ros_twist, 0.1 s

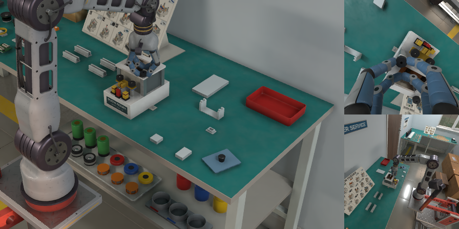R 732 -16 154, 6 4 -100, -53 85 0, 18, tips 18 -17 146, 18 17 146, -18 5 142, -18 -5 142. Base. Camera -389 -1053 1100, 62 51 -59, 64 -76 2

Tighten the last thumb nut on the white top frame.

twist: {linear: {x: 0.007, y: -0.011, z: 0.000}, angular: {x: 0.00, y: 0.00, z: -0.74}}
gripper: {position: 0.003}
thumb: {thumb_x: 0.000, thumb_y: 0.000, thumb_z: 0.000}
index: {index_x: 0.000, index_y: 0.000, index_z: 0.000}
middle: {middle_x: 0.000, middle_y: 0.000, middle_z: 0.000}
ring: {ring_x: 0.000, ring_y: 0.000, ring_z: 0.000}
cmd_vel: {linear: {x: 0.000, y: 0.000}, angular: {z: 0.00}}
